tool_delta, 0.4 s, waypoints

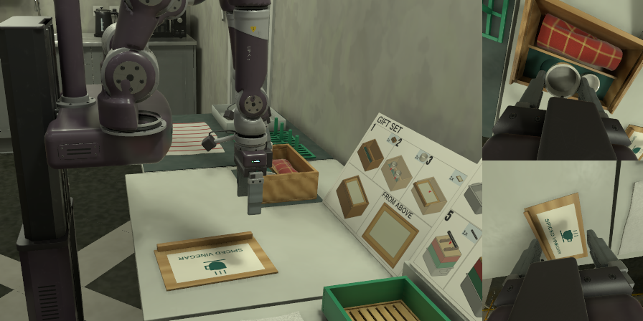R 28 476 1032, 0 100 0, 23 0 -97, 85. L 75 505 1512, 24 96 10, 41 -1 -91, 61. Base. Camera 1486, 1 35 94, 100 -2 0

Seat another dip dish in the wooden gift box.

R500500500 L493473527502501496490 B500500500
